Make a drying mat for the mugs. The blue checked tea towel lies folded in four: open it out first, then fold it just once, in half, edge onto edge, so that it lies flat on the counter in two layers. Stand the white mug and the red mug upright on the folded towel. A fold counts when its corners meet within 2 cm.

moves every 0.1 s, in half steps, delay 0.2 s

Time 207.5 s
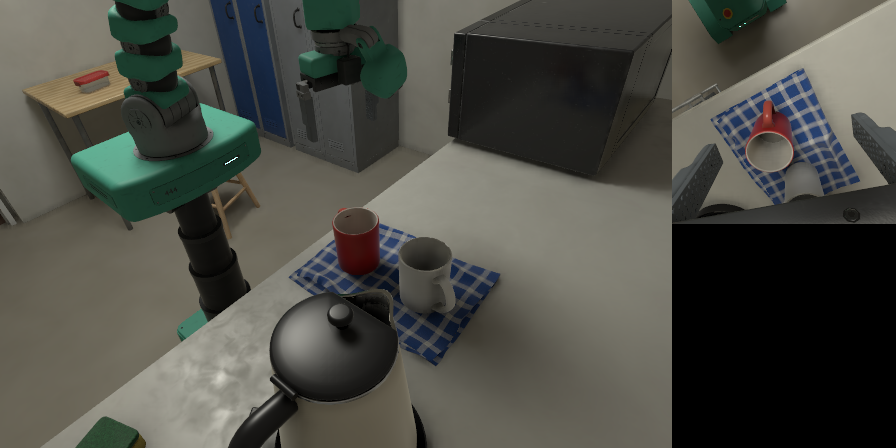C538 R496579419500600499584500554110e447481435

hold
hold
R530526481491492510471
R559552463484484520460
R578568456479480526460
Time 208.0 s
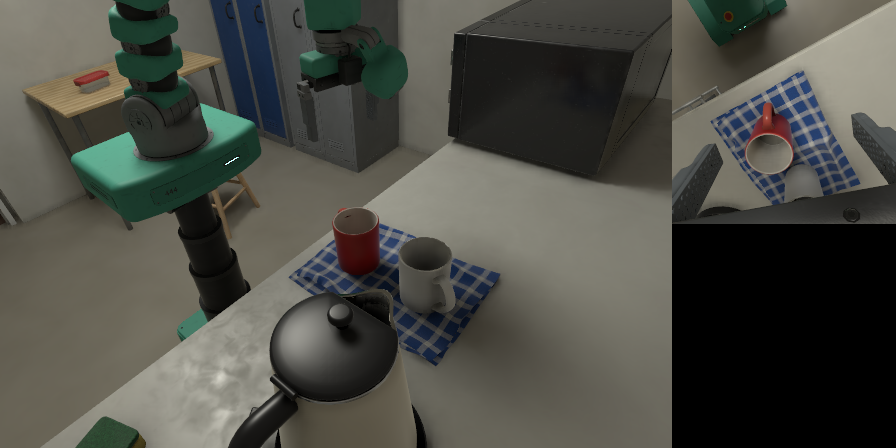C538 R497579419499600499584501554110e447481435

R574562456479480524460
R575560460476480523460
R571562459478480522460
R558566459479482518460
R545572457483486512460
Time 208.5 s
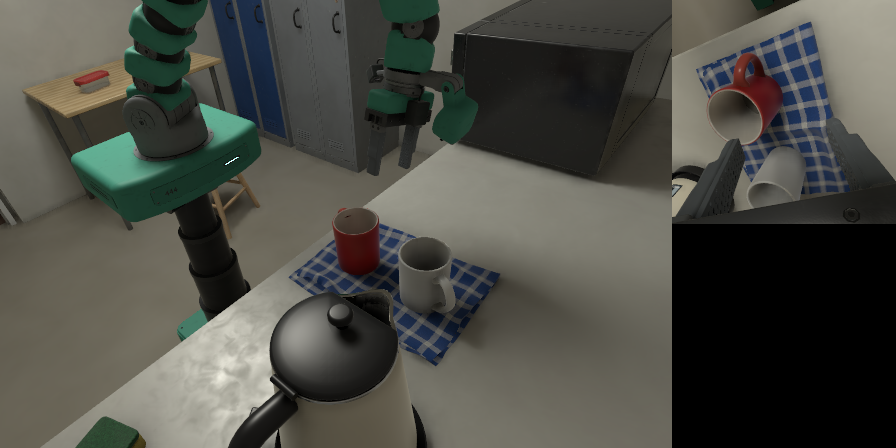C538 R516597407477595480570530565067e481498440

R522580459490492508478
R507580464494496502500
R497580467
R495576472
R494560481
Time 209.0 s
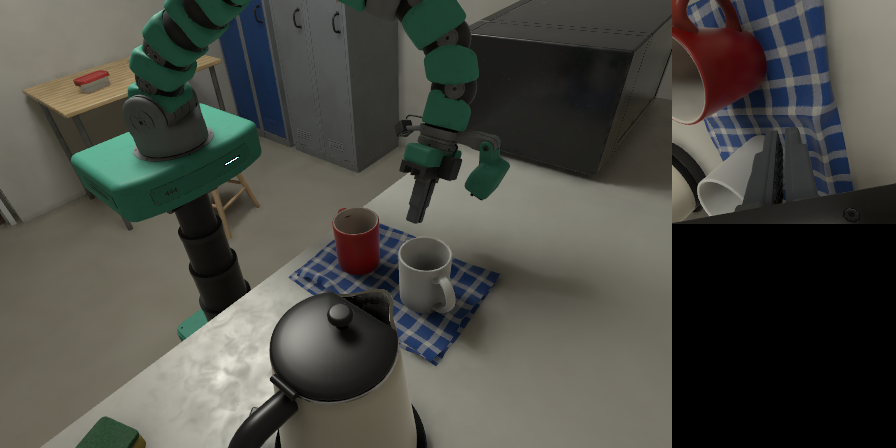C538 R524615398470591470562542567005e499519440

R498536494
R500524500
R501522502
R507516508
R514504516
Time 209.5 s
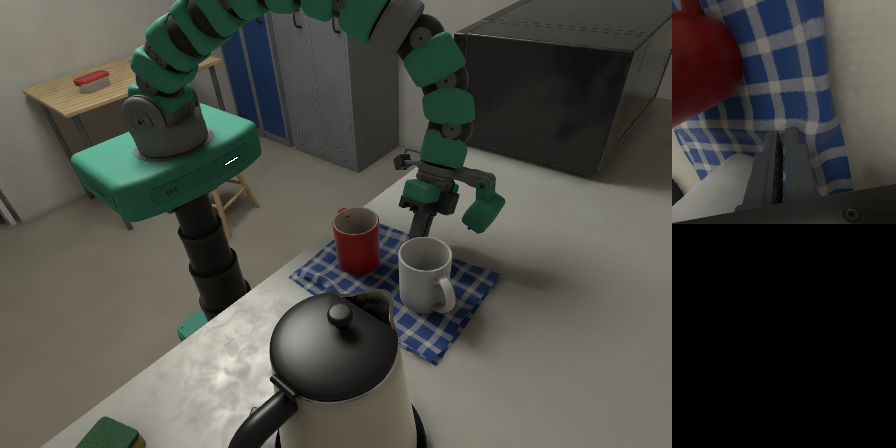C538 R523630394471591469561542567005e502529436

R518498521
R516498522
R516500522
R517498519
R513498514
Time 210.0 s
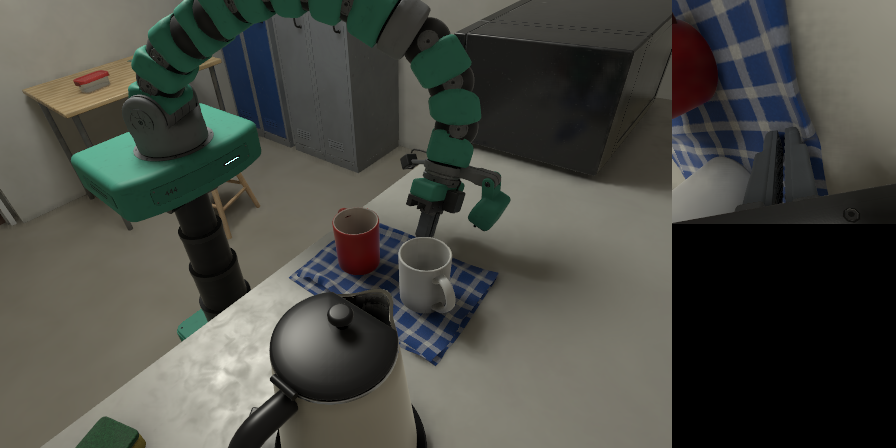C538 R527632398471591469562542566004e505532439

hold
hold
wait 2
R505452509499500498515
R506410519501498497538
R493394534509498490500
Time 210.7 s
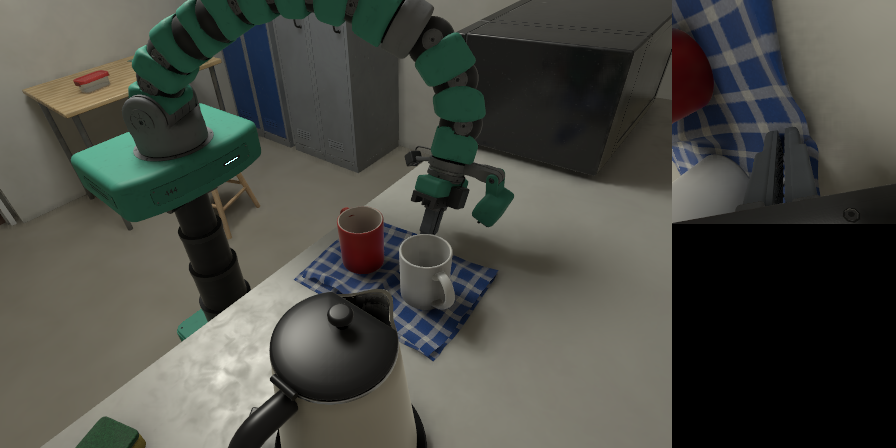C538 R529632400471590469561543566004e506533441

R476404546518500485540
R462406555521502482530
R461408560523502480540e402404485
R459412560523500481523e394414481
R457414561523500481525
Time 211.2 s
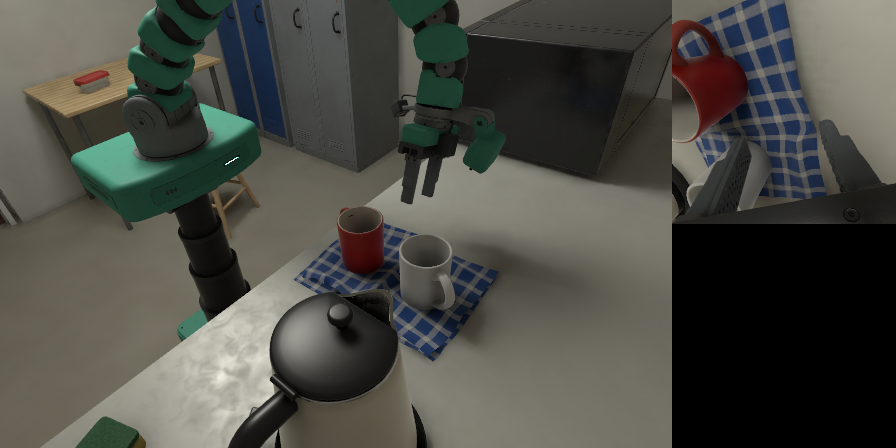C538 R525609410481596478565529570064e493509443

R459412560523500481500
R461416558524502483500
R474446536516502490500
R491478511508500497500
hold
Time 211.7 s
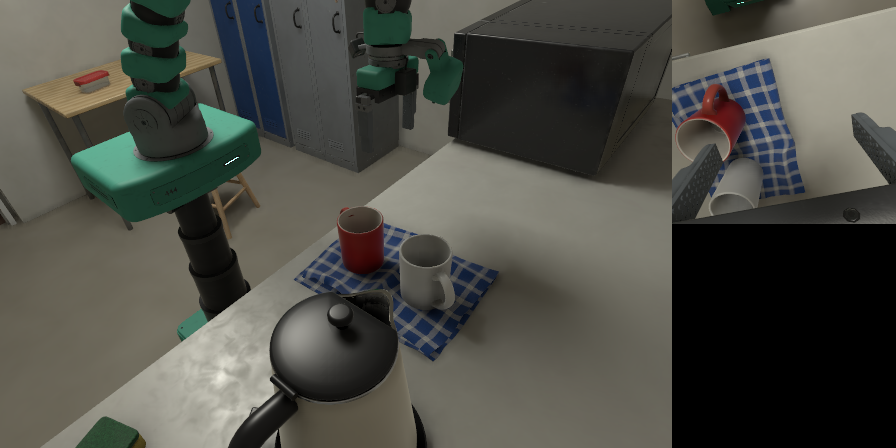C538 R516588424498600495567505574110e465488440

hold
hold
hold
R471504470505500496478
R441512440510502492460
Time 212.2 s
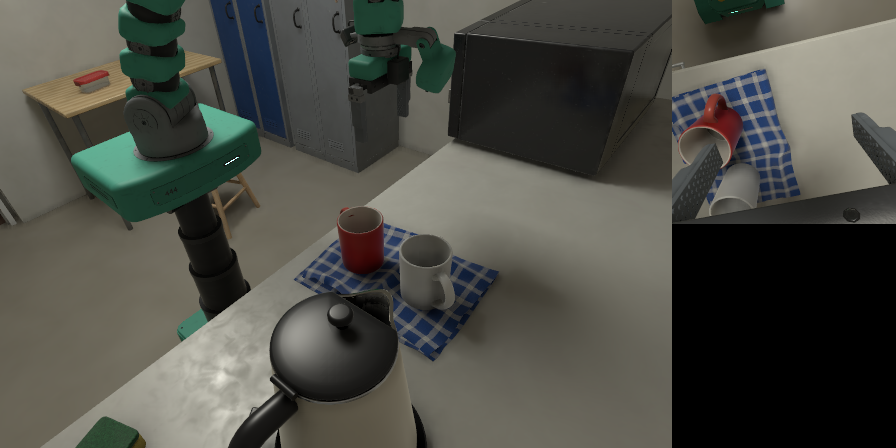C538 R514584427501600500567500574110e462487439

R425514424511502490460
R431516428511500490460
R430512425511500490474
R430512425511500490460
R431516428511500490475e413538430
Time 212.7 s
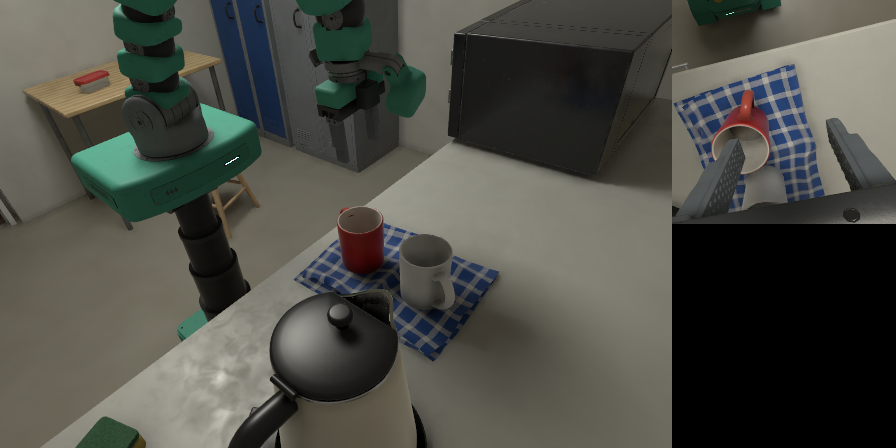C538 R502587415506600507568491573070e446489423

R433522428511500490479e414548434
R441540433513500487500
R451558443516500486500e441564440
R464576455520500485500
R478586467519500483500
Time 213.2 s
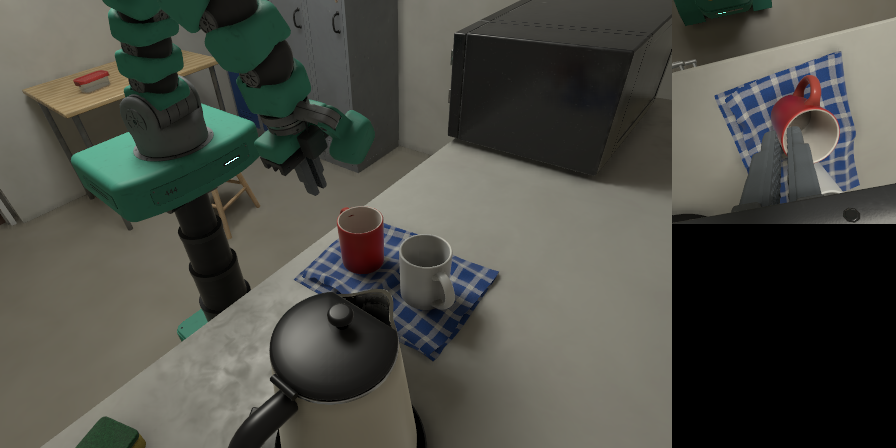C538 R483594393518596519565474571008e423501404

R490588482516500484500
R501584496511500490503
R511574509504500494503
R518566515499500498503
R517552518498500501496
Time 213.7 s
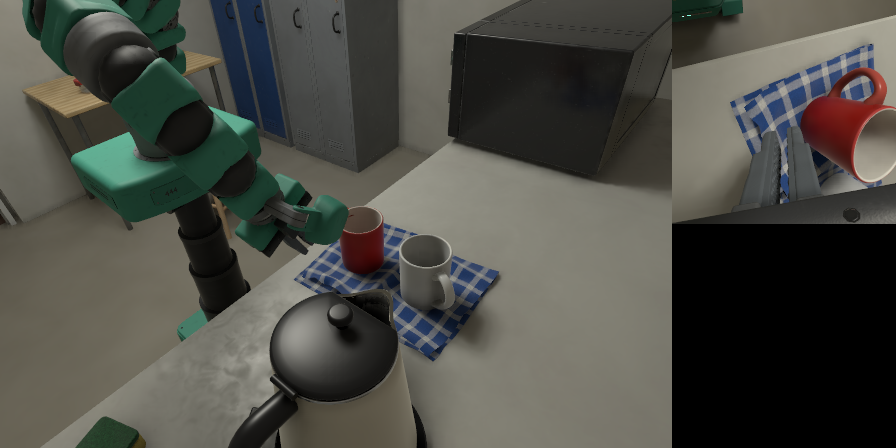C538 R477617385531588535560453564008e417523392

R511542513
R507528508e531484474
R503516503
R496514506
hold
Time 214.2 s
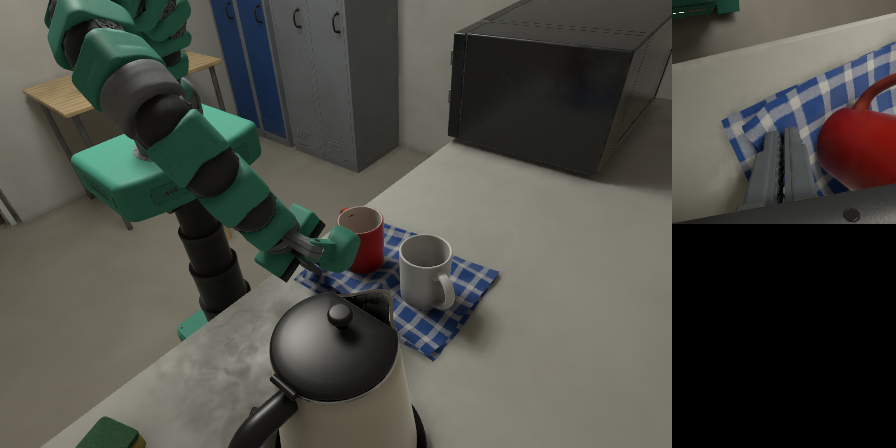C538 R480630388531588535560453564004e423530390

R499496503
hold
hold
hold
hold
R501500502
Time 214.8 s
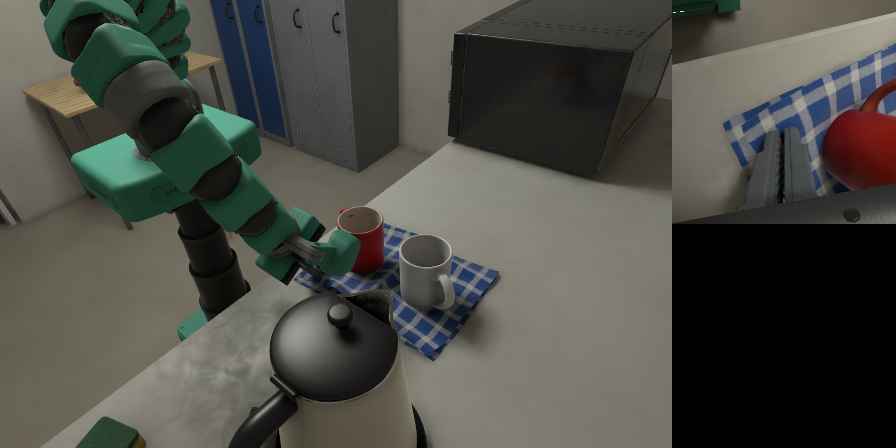C538 R480632388531588535560453565004e425529388

R501502502
hold
R497502503
R492502507
R487502511
R483500512500500500500
R483502512
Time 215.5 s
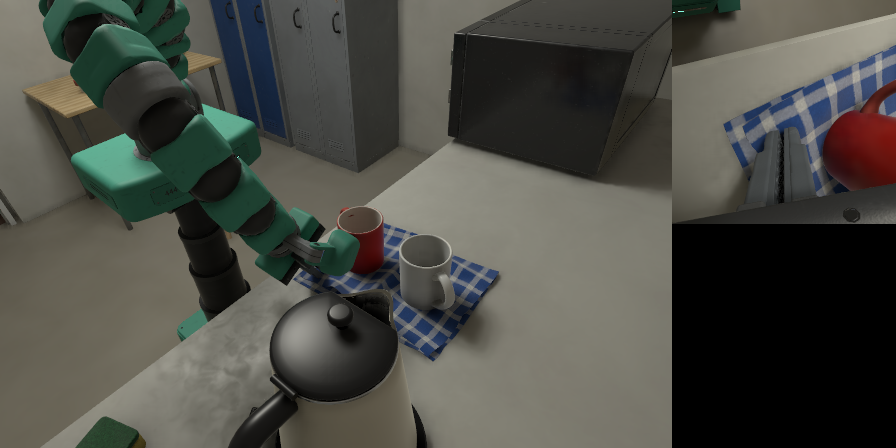C538 R480632389532588535560453565003e424529388

R484502510
R487502506
hold
hold
hold
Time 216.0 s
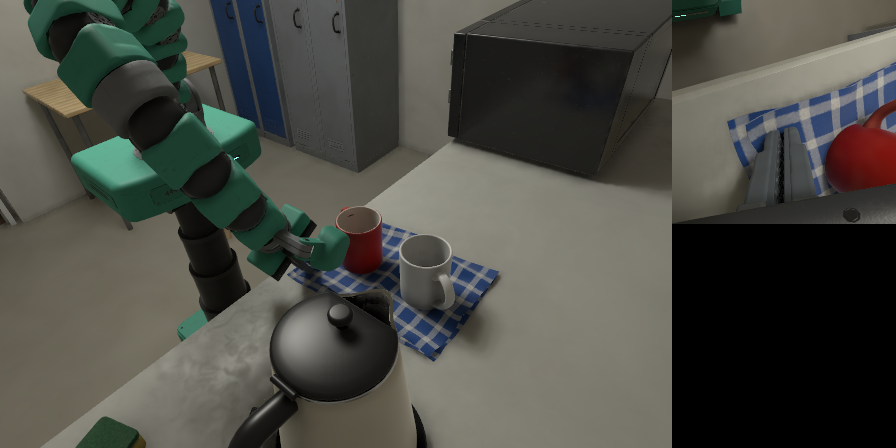C538 R476632391532588534560453565003e420528388

hold
R495502504
R491494505
R487462498
R483424489498500501523
R476406481490500508500
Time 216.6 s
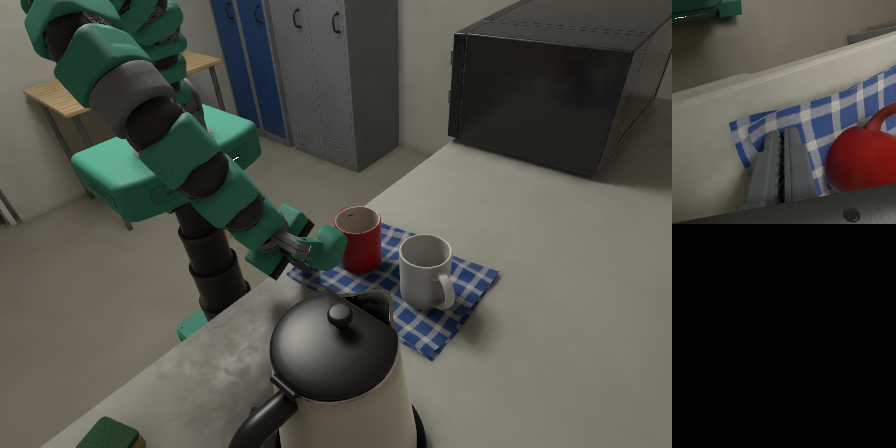C538 R476632392532588535560453564003e419528388

R468406481484500516540
R464410481480500522527
R460408476476500523537
R460410476475500525500
R463408477475500525528
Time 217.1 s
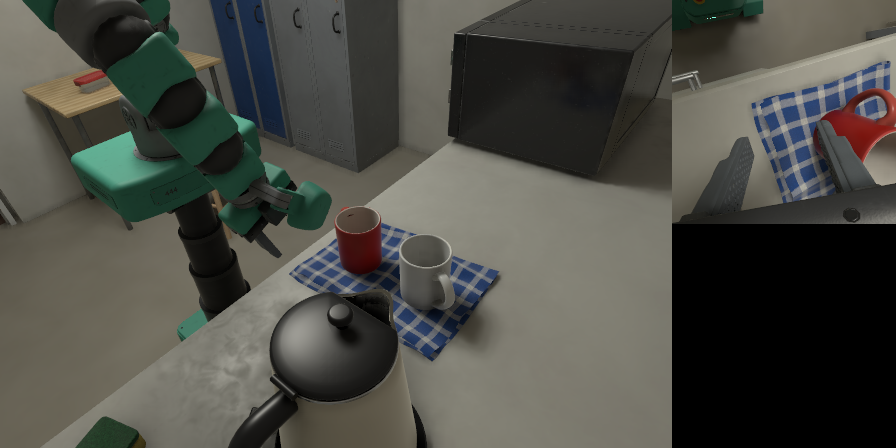C538 R469610388524594525564466569054e416506396

R461408479475500525500
R461414479479500524500
R477444487486500515500
R492478494
hold
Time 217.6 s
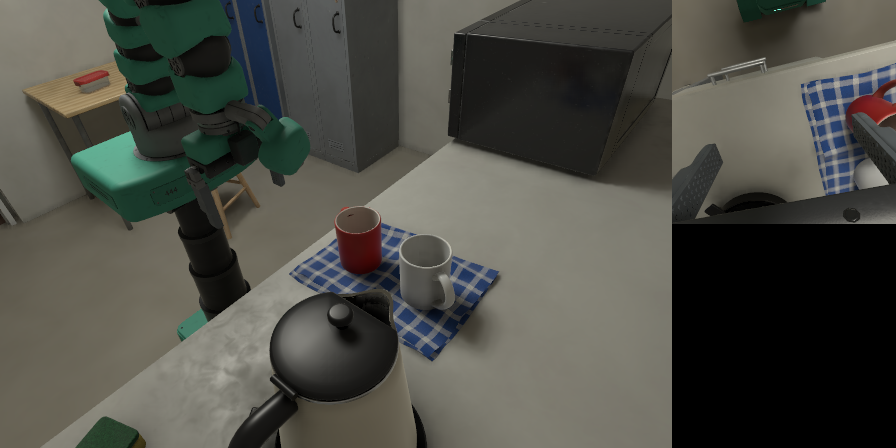C538 R459587382503600502568497573110e421484413

hold
hold
hold
hold
hold
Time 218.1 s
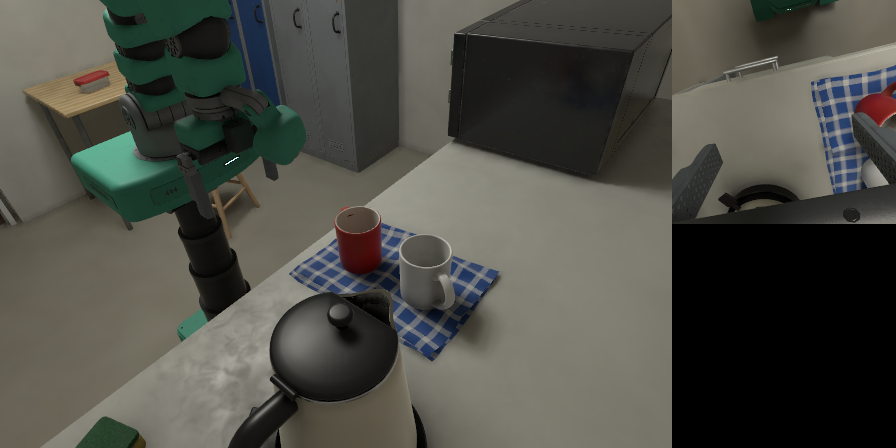C538 R458584381500600500568500573110e422482415

hold
hold
hold
hold
hold
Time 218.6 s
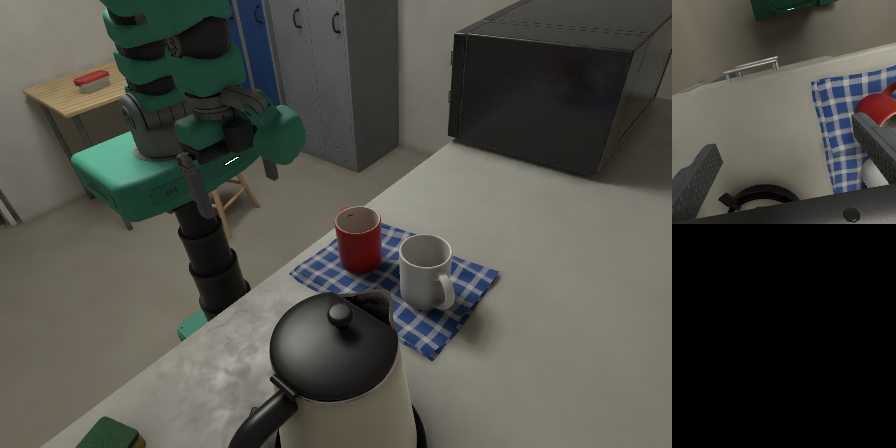C538 R458584381500600500568500573110e422482415

done
